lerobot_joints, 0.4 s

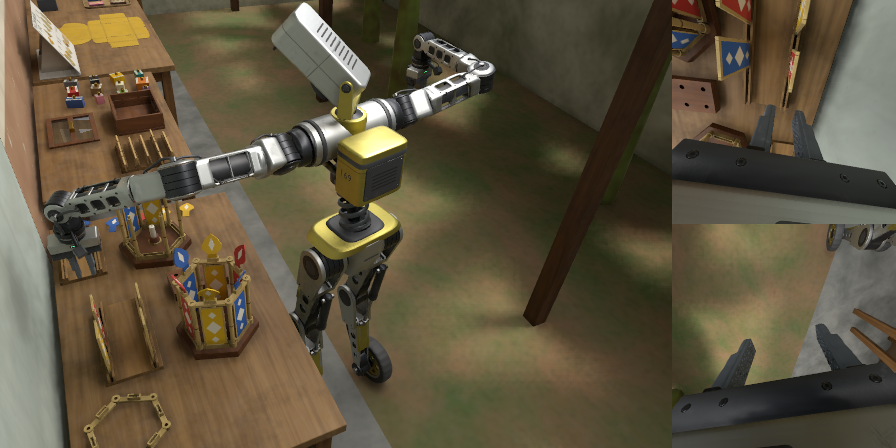R joints 50 109 -46 101 103 -92 -16, 282 -542 363, 0 0 -100, -24 97 0, 77. L joints 40 106 -72 56 119 -73 -68, 174 737 255, 0 -2 -100, 28 96 -2, 23. Torso joints 478. Base. Camera -952 873 1233, 59 -51 -63, -62 -78 5
{"right_j1.pos": 49.5, "right_j2.pos": 108.8, "right_j3.pos": -46.2, "right_j4.pos": 100.9, "right_j5.pos": 102.9, "right_j6.pos": -92.5, "right_j7.pos": -16.4, "right_grip.pos": 70, "left_j1.pos": 39.7, "left_j2.pos": 105.5, "left_j3.pos": -71.8, "left_j4.pos": 56.4, "left_j5.pos": 119.0, "left_j6.pos": -73.3, "left_j7.pos": -68.1, "left_grip.pos": 21, "t1.pos": 477.7, "forward.pos": 0.0, "left.pos": 0.0, "turn_left.pos": 0.0}

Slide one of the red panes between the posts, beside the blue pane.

{"right_j1.pos": 49.5, "right_j2.pos": 108.7, "right_j3.pos": -46.2, "right_j4.pos": 100.9, "right_j5.pos": 102.9, "right_j6.pos": -92.5, "right_j7.pos": -16.4, "right_grip.pos": 70, "left_j1.pos": 41.1, "left_j2.pos": 102.5, "left_j3.pos": -81.2, "left_j4.pos": 47.7, "left_j5.pos": 125.6, "left_j6.pos": -70.7, "left_j7.pos": -73.1, "left_grip.pos": 21, "t1.pos": 477.7, "forward.pos": 0.0, "left.pos": 0.0, "turn_left.pos": 0.0}
